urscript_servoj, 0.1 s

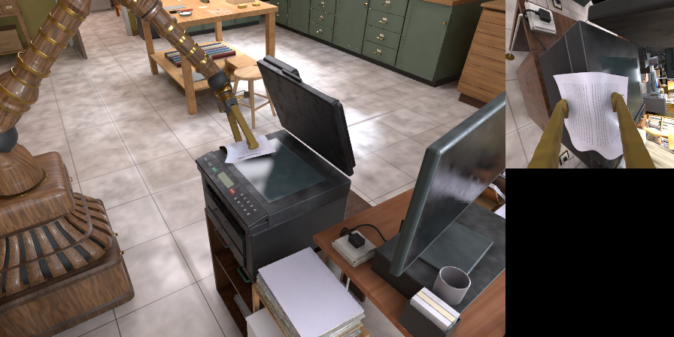R joints 12 41 102 -68 51 42, 867 -417 807, 0 -73 -68, -4 -68 73, 115. Camera 311 -1480 1585, 38 71 -59, 87 -49 -3
servoj([0.2126, 0.7153, 1.7752, -1.1867, 0.8832, 0.7384])
rq_move(45)

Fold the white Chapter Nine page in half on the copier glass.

servoj([0.2314, 0.6992, 1.7664, -1.0892, 0.8228, 0.6643])
rq_move(32)
